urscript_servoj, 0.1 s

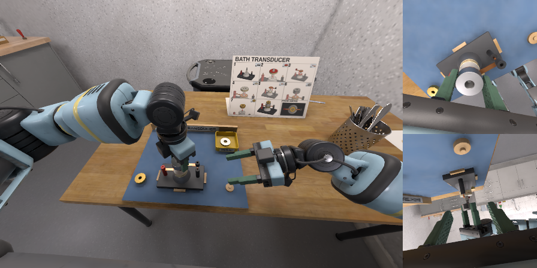R joints 82 56 -60 124 -70 43 -45, 422 -71 126, 0 91 -42, -100 0 0, 66. L joints 116 28 -80 114 87 -99 39, 442 86 115, 0 0 -100, -71 -71 0, 45. Torso joints 327. Base. Camera 220 5 478, 69 4 -72, 6 -100 0
servoj([1.4355, 0.9745, -1.0556, 2.1566, -1.2293, 0.7505, -0.7866]) # right
rq_move(102) # right
servoj([2.0182, 0.4972, -1.3934, 1.9850, 1.5223, -1.7268, 0.6868]) # left
rq_move(152) # left
set_torso([0.327])
set_base([0.000, 0.000, 0.0000])

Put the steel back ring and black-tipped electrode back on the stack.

servoj([2.0110, 0.4985, -1.3974, 1.9861, 1.5132, -1.7216, 0.6859]) # left
rq_move(175) # left
set_base([0.000, 0.000, -0.0002])
